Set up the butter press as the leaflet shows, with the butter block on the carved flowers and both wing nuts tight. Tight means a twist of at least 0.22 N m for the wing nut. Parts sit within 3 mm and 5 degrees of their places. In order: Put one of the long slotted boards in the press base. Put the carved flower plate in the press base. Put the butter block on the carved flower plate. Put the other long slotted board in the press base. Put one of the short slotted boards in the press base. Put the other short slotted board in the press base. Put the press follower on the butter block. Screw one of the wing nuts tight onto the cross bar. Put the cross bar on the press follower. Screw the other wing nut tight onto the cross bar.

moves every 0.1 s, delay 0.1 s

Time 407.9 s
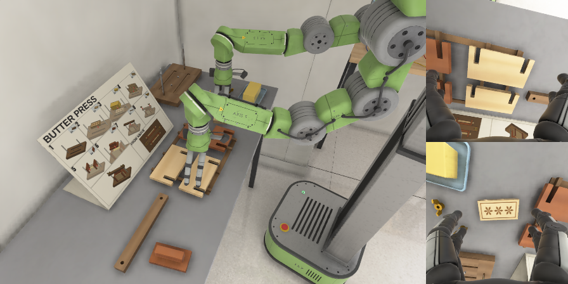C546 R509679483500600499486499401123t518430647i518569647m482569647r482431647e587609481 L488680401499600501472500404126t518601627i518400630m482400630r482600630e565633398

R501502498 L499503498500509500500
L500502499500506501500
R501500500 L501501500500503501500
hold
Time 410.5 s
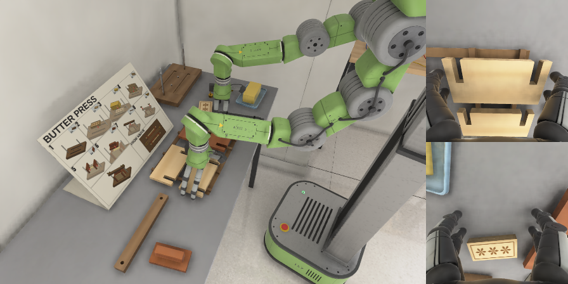C546 R509696483501600499487499401123t518430647i518569647m482569647r482431647e584612481 L488697400499600500460500408126t518594633i518406634m482406634r482594634e566638398

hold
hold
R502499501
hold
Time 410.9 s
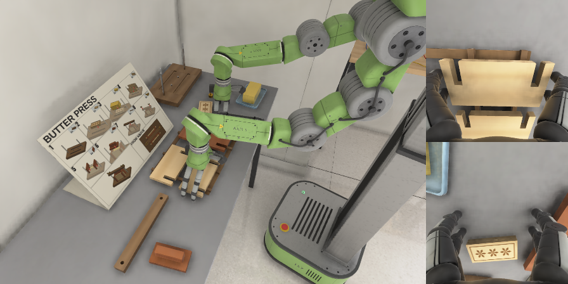C546 R509696483501600499487499401123t518430647i518569647m482569647r482431647e584612481 L488698400499600500460500408126t518594633i518406634m482406634r482594634e566638398

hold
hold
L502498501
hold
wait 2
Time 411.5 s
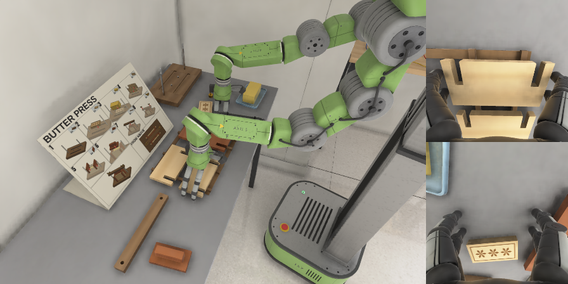C546 R509696483501600499487499401123t518430647i518569647m482569647r482431647e584612481 L488697400499600500460500408126t518594633i518406634m482406634r482594634e567638398

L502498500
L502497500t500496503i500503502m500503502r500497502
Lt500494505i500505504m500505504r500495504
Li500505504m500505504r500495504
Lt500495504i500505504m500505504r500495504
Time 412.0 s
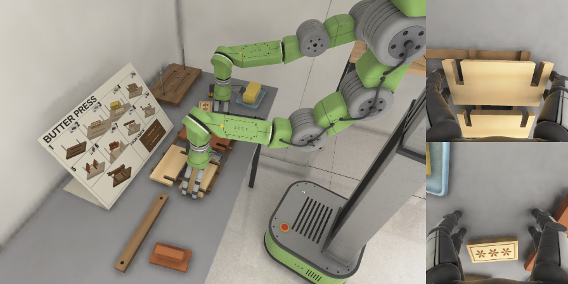C546 R509696483501600499487499401123t518430647i518569647m482569647r482431647e584612481 L488697400499600500460500408126t518589637i518410636m482410636r482590636e567638398

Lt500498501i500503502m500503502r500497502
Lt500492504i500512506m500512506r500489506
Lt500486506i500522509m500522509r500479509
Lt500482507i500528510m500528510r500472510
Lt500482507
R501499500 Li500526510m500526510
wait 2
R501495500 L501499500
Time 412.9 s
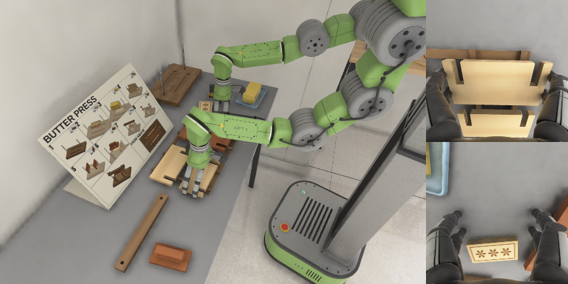C546 R509696483501600499487499401123t518430647i518569647m482569647r482431647e584612481 L488697400499600501460500408126t518587638i518413638m482413638r482588638e567638398

R501491500 L501498500
R501485500500499500500 L501496500
R501481499500498500500 L501494501
R501477499500496500500 L501492501
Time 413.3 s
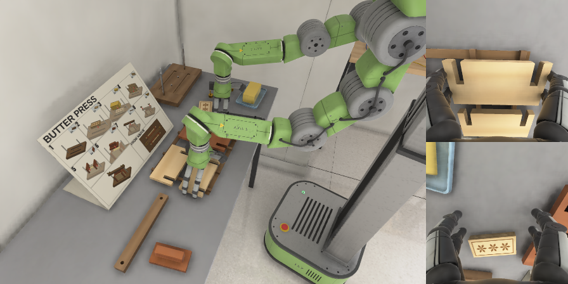C546 R508691482500600499488499401123t518430647i518569647m482569647r482431647e585612481 L488696400499600501460500408126t518587638i518413638m482413638r482588638e567638398

R502478500500493500500 L500491502
R502482500500489500500 L499490503
R502488501500486500500t500503500i500498500m500498500r500502500 L498490503500499500500
R501494501500484500500t500509500i500493500m500493500r500507500 L497490504500498500500
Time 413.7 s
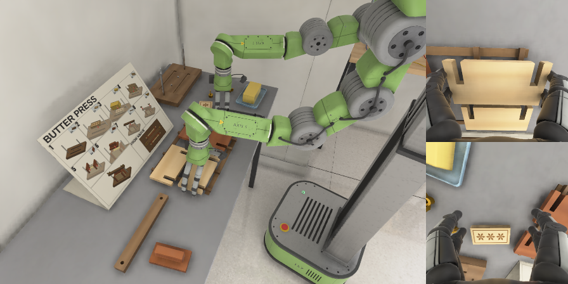C546 R508683482500600499503499400121t518431647i518568647m482568647r482432647e586610481 L488692401499600500461500408126t518587638i518413638m482413638r482588638e566637399

R501498501500482500500t500512500i500489500m500489500r500511500 L495490505500498500500
R501498500500482500500t500510499i500490499m500490499r500510499 L494490506500497500500
R501498500500482500500t500506499i500490499m500490499r500510499 L493489507500497500500
R501498500500481500500t500504500i500491500m500491500r500509500 L492489509500497500500
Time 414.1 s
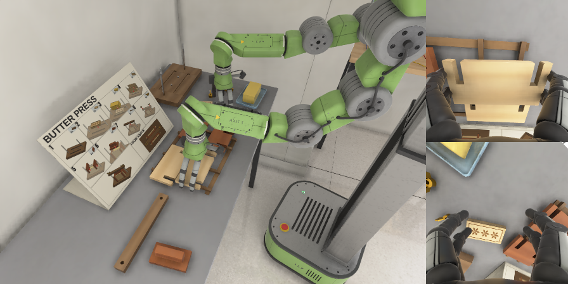C546 R508683482500600500529500404096t518444646i518556647m482556647r482444647e586609481 L485689404499600500464500407126t518587638i518413638m482413638r482588638e563635399

R501498500500481500500t500504500i500495500m500495500r500505500 L491490510500496500500
R501498501500482500500t500504500i500499500m500499500r500501500 L490492511500495500500
R501498501500482500500t500505501i500486500m500486500r500514500 L490494512500495500500
R501498501500482500500t500499500i500498500m500498500r500502500 L490494513500495501500
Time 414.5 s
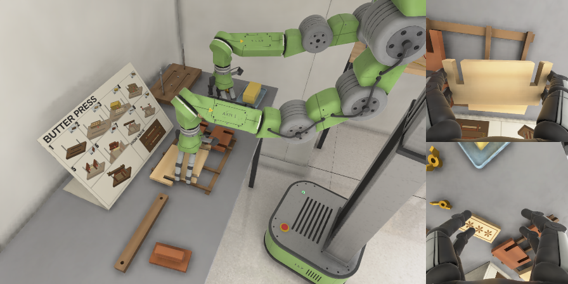C546 R508682482501600500554499416084t518449647i518549647m482549647r482451647e585608481 L480686408500600500471500404126t518587638i518413638m482413638r482588638e557632401

R501498501500482500500t500501500i500498500m500498500r500502500e497494500 L489494513500495501500
R501498501500482501500t500501500i500505500m500505500r500495500 L489494513500495500500
R501498500500481501500 L489494513500495500500
R502499500500481500500 L489495513500494501500
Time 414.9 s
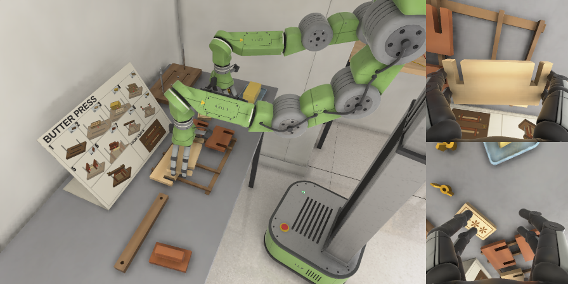C546 R508682482500600500575500434082t518450647i518548647m482548647r482452647e585607481 L475684414500600500478500402126t518587638i518413638m482413638r482588638e552629404

R501499500500482500500t500501500 L490494512500495501500
R501498501500482500500 L491494512500495500500
R501498501500482500500 L491495512501495500500
R501498501500482500500e498499500 L492495510501496501500
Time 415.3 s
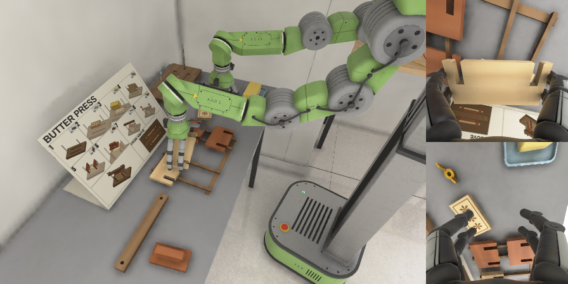C546 R508682482501600500590499457082t518451647i518549647m482549647r482451647e584605481 L470682419500600500486500401126t518587638i518413638m482413638r482588638e547625406

R501498500500482500500 L493495508500497501500
R501497500500482501500 L495496507500497500500
R501497500500483501500 L495496506500498500500
R502499500500485500500 L496497505500498500500
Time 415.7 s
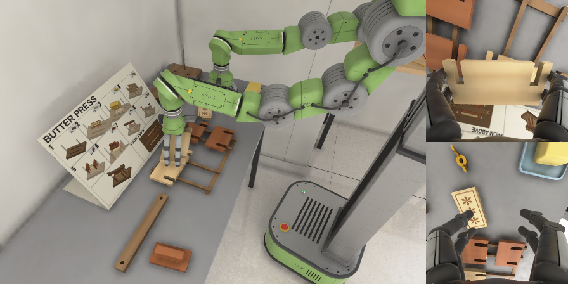C546 R508681482500600500598500482082t518451647i518549647m482549647r482451647e584605481 L467681422500600500490500401126t518587638i518413638m482413638r482588638e544623408

R501498500500488500500 L497497504500498501500
R501499500500492500500 L499498502
R502499500500495500500 L500498501
Lt500482508i500525510m500525510r500475510
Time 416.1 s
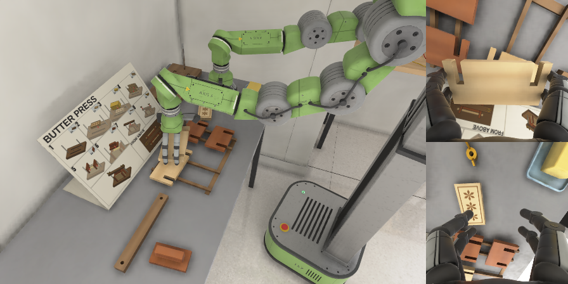C546 R507681482500600500600500495082t518451647i518549647m482549647r482451647e584604481 L466681423499600500492500400126t518587638i518413638m482413638r482588638e543623408

R502499501
hold
hold
hold
R503499500 L502498500
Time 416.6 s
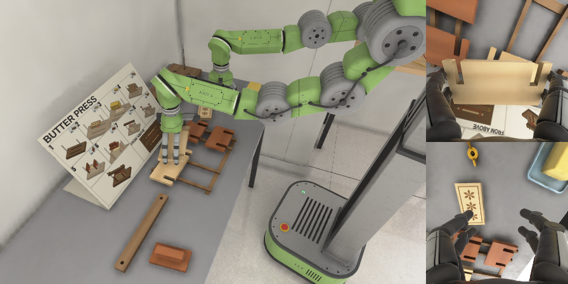C546 R507681483500600500600500496082t518451647i518549647m482549647r482451647e584604481 L466681423499600500492500400126t518587638i518412638m482412638r482587638e543623408

R504499499 L503498500 B501501500
R505499499 L505498500 B503502500
R505498500 L505498499 B504502499
R506499500 L506499499 B504502499
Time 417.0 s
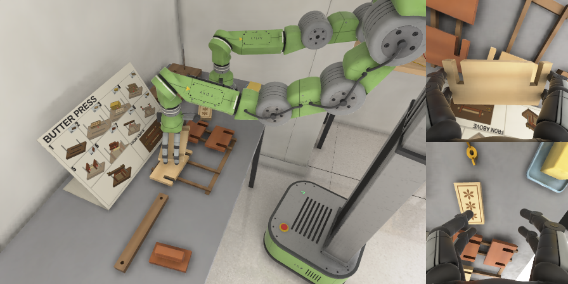C546 R508681482500600500600500496082t518451647i518549647m482549647r482451647e584605481 L466681423499600500491500400126t518587638i518412638m482412638r482587638e543623408

R507500500 L508499499500499500500 B505503499
R509499499 L509499499 B506504499
R510499498500499500500 L510499498 B507505499
R510499498 L511499498 B508505499
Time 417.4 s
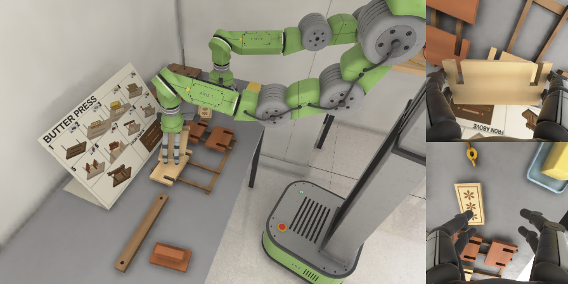C546 R508681482500600500600500496082t518451647i518549647m482549647r482451647e584607481 L466681423499600500492500400126t518587638i518412638m482412638r482587638e543625408

R511499498 L512499498500500499500 B509505498
R512500499 L512498498 B510506498
R513500499 L513499498 B510506498
R514499498 L514499498500499500500 B511507498
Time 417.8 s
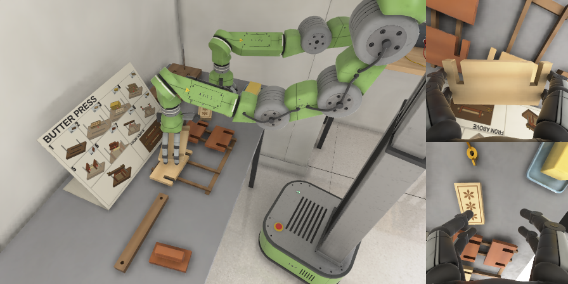C546 R508681483500600500600500496082t518451647i518549647m482549647r482451647e585610481 L466681423499600500492500400126t518587638i518412638m482412638r482587638e542627408

R515499498 L516499497 B511507498
R515499498500499500500 L516498497 B512508498
R516500497 L516499497 B513508498
R516499497 L517499497 B514508498
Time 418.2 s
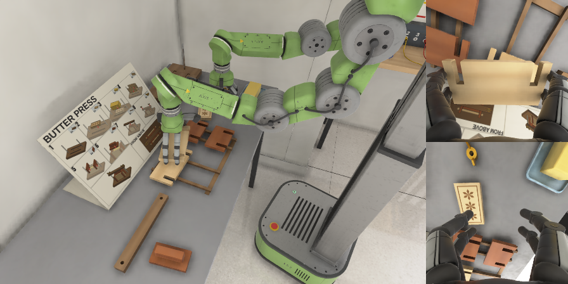C546 R508681482500600500600500496082t518451647i518549647m482549647r482451647e585613481 L466681423499600500492500400126t518587638i518412638m482412638r482587638e542629407

R516500498 L517500497500499500500 B514508498
R516500498 L518499497 B514509498
R518500497500499500500 L518498497 B514509498
R518499497 L519499497e515506497 B514509497
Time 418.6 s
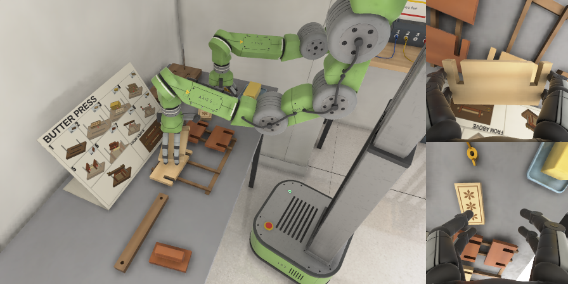C546 R508681482500600500600500496082t518451647i518549647m482549647r482451647e585615481 L466681423499600500492500400126t518587638i518412638m482412638r482587638e542631407

R518499497 L519499496e515506497 B515509497
R518499497 L519499496500499499500e514506497 B515509497
R518500498500499499500 L518499497 B515509498
R518501498 L518500497 B515509498
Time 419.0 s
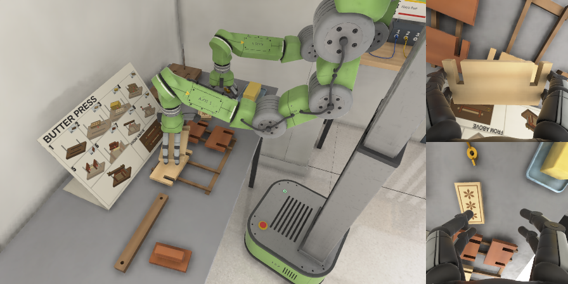C546 R508681482500600501600500496082t518451647i518549647m482549647r482451647e585617481 L466681423499600500492500400126t518587638i518412638m482412638r482587638e541634406

R517499497 L519499497 B515509498
R518499497 L519499496500499500500 B515509497
R518500498 L519499496 B514509497
R517500498500499500500 L518499497 B514509497
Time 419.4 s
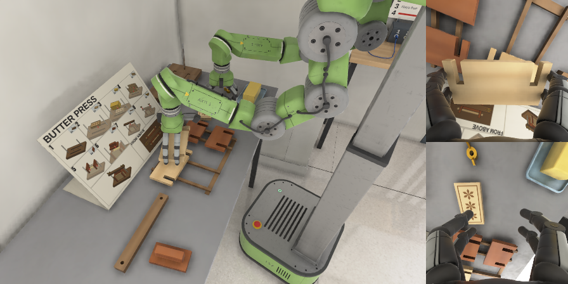C546 R508681482500600501600500495082t518451647i518549647m482549647r482451647e585619481 L466681423499600500492500400126t518587638i518412638m482412638r482587638e540635406

R516500497 L518499497 B514509498
R516500497 L517499497 B514509498
R516499497 L516499497499499500500 B513508498
R515500498 L515499497 B513507498
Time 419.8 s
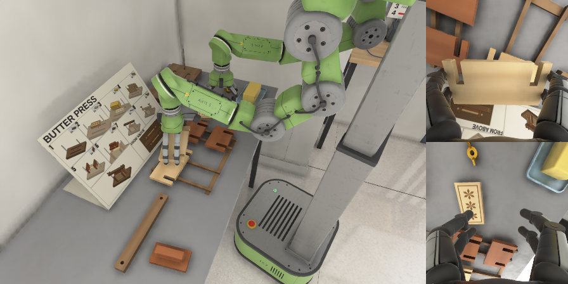C546 R508681482500600501600500496082t518451647i518549647m482549647r482451647e585620482 L466681422499600500492500400126t518587638i518412638m482412638r482587638e540635405

R515499498500499500500 L516499498 B512507498
R514500498 L515499498 B511507498
R513500498 L514499498 B511507498
R512499498 L513499497 B510506498
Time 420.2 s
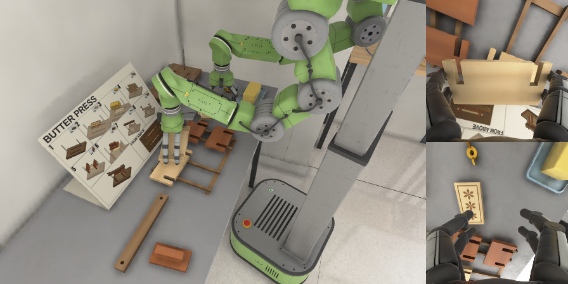C546 R508681482500600501600500496082t518451647i518549647m482549647r482451647e585621482 L466681423499600500492499400126t518587638i518412638m482412638r482587638e540635404

R511500499 L512499498 B509506498
R510499499 L511499498500499500500 B508505499
R510499498 L510499498 B508505499
R509500499500499500500 L510499498 B507504499
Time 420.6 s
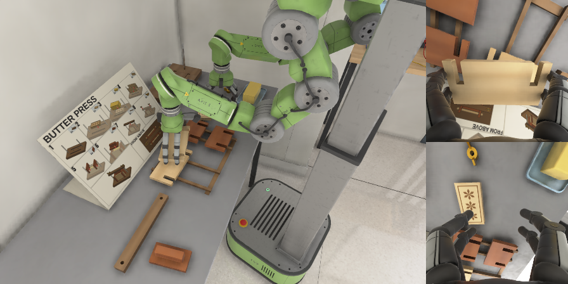C546 R508681482500600501600500495082t518451647i518549647m482549647r482451647e585621482 L466681422499600500493500400126t518587638i518412638m482412638r482587638e540635404

R508500499 L508499499 B506504499
R507500499 L507499499 B505503499
R506499499 L506499499 B504503499
L504499499 B503502499
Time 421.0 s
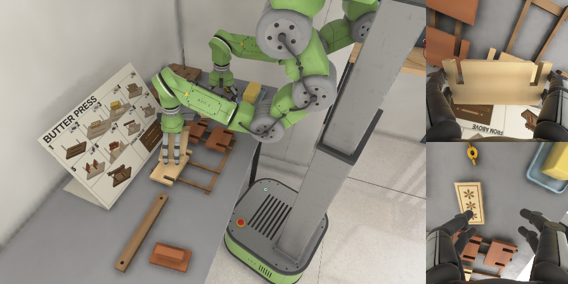C546 R508681482500600501600500496082t518451647i518549647m482549647r482451647e585621482 L466681423499600500492500400126t518587638i518412638m482412638r482587638e539635403

R503499499 L503499499 B502501500
R502499500 L503499500
hold
R502500500 L502499500
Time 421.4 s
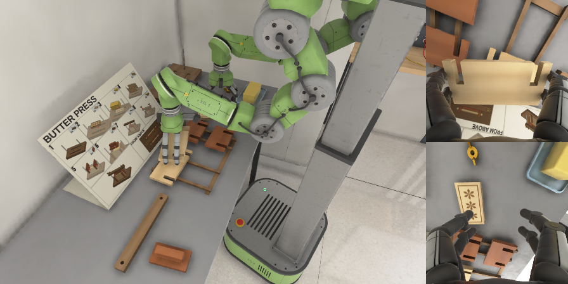C546 R508681482500600501600500496082t518451647i518549647m482549647r482451647e585621482 L466681423499600500492500400126t518587638i518412638m482412638r482587638e540635403

hold
hold
hold
B504502500
B514507500
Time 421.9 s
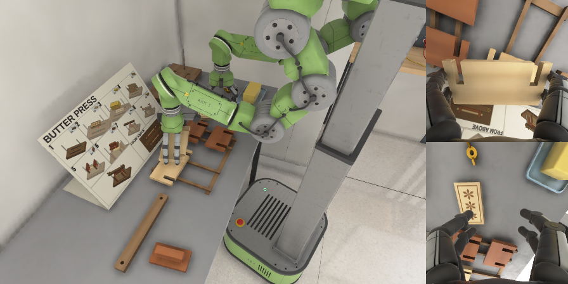C546 R508681482500600501600500496082t518451647i518549647m482549647r482451647e584621483 L466681422499600500492499400126t518587638i518412638m482412638r482587638e539635404

B524513500
B526515500
Lt500481508m500524510 B519511500
hold
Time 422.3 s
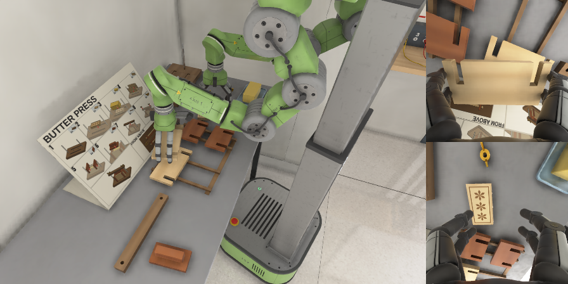C546 R498681484500600501600500496082t518451647i518549647m482549647r482451647e574621484 L456681424499600499492499400126t518587638i518412638m482412638r482587638e529635405

hold
hold
hold
hold
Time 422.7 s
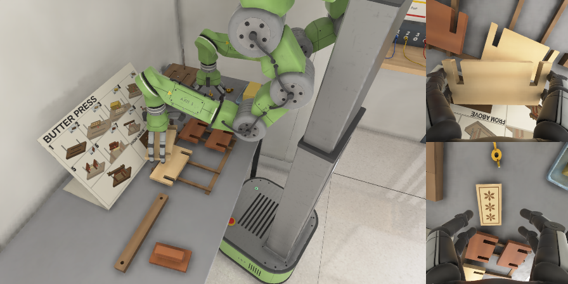C546 R498681484500600501600500496082t518451647i518549647m482549647r482451647e574621484 L456680424499600500492500400126t518587638i518412638m482412638r482587638e529635405

hold
hold
hold
hold
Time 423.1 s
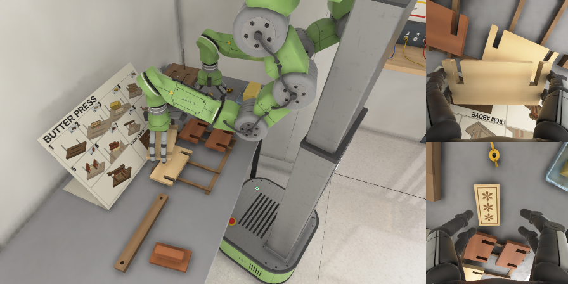C546 R496681484500600501600500496082t518451647i518549647m482549647r482451647e574621484 L455681424499600500492499400126t518587638i518412638m482412638r482587638e528635405

hold
R502500500
R498503501
R495505501
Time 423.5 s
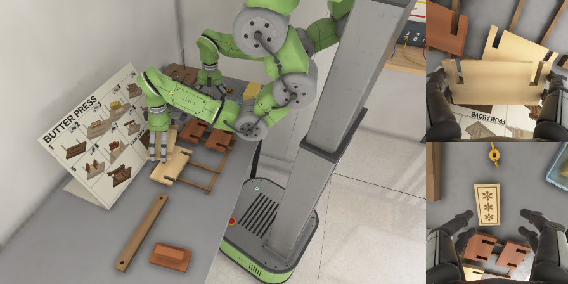C546 R497681484500600501600500496082t518451647i518549647m482549647r482451647e573621484 L456680424499600500492500400126t518587638i518412638m482412638r482587638e528635405

R494507500
R494510500
R494511500 L501499500
R495513500500501501500 Lm500525510r500476509
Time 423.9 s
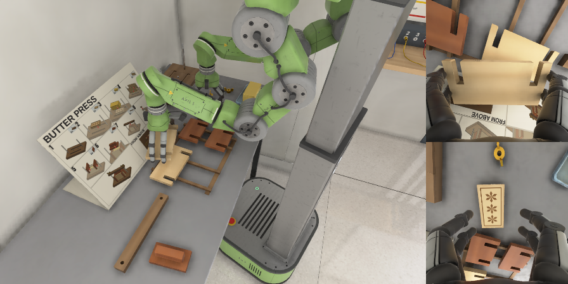C546 R494685484501600501600499496082t518451647i518549647m482549647r482451647e570623484 L455681424499600500492499400126t518587638i518412638m482412638r482587638e528635405

R495514501
R497515501
R499516500
R501514500
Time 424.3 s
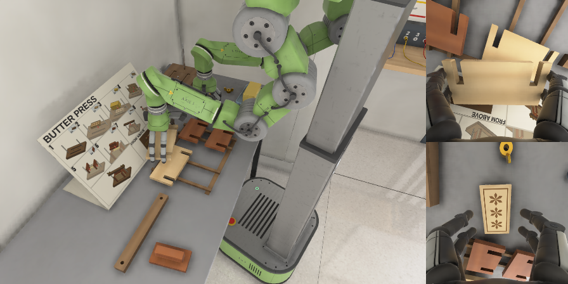C546 R492691484500600501600500495082t518451647i518549647m482549647r482451647e568625484 L455681424499600500492499400126t518586638i518412637m482412638r482587638e528635405

R501510500
R501507500
R501504500
R502502500
